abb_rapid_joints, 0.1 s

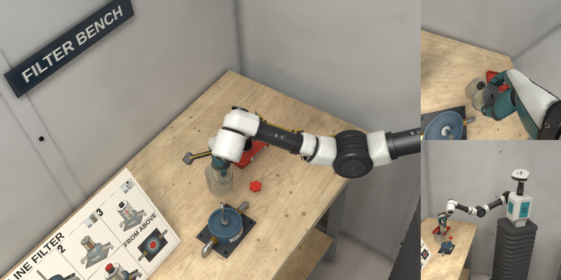R joints 63 -5 54 143 100 -123, 676 -177 202, -1 0 -100, 42 -91 0, 46, tips 15 15 124, 24 75 125, 6 77 125, -10 43 56, -22 42 51. Torso joints 451. Base. Camera 429 610 1254, 21 -63 -75, -98 -18 -12
MoveAbsJ [62.9,-4.8,54.3,142.8,99.6,-123.2], vmax, fine, tool0;
g_MoveTo 46.2;
Set_thumb [14.9,15.1,124.4];
Set_index [23.8,75.3,125.5];
Set_middle [6.1,77.3,125.2];
Set_ring [-10.0,42.7,55.9];
Set_little [-21.7,41.8,51.1];
Set_torso [451.1];
Set_base [0.0,0.0,0.0];

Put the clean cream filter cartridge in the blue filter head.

MoveAbsJ [62.5,-4.7,55.3,142.9,100.0,-123.6], vmax, fine, tool0;
g_MoveTo 31.3;
Set_thumb [18.0,52.0,113.4];
Set_index [21.6,56.0,121.2];
Set_middle [6.1,56.8,118.9];
Set_ring [-10.1,43.0,55.7];
Set_little [-21.3,41.8,51.1];
Set_base [14.5,2.2,3.4];
